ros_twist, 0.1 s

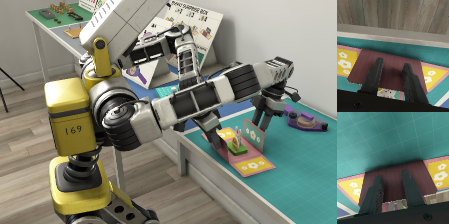R 489 -99 53, -35 -3 -94, 7 -100 0, 29. L 335 -110 54, 35 3 -94, -7 100 0, 31. Base. Camera -92 -1053 713, 26 84 -47, 95 -32 -5

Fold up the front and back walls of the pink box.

right_twist: {linear: {x: 0.000, y: 0.000, z: 0.000}, angular: {x: 0.00, y: 0.00, z: 0.00}}
right_gripper: {position: 0.029}
left_twist: {linear: {x: 0.000, y: 0.000, z: 0.000}, angular: {x: 0.00, y: 0.00, z: 0.00}}
left_gripper: {position: 0.031}
cmd_vel: {linear: {x: 0.000, y: 0.000}, angular: {z: 0.00}}
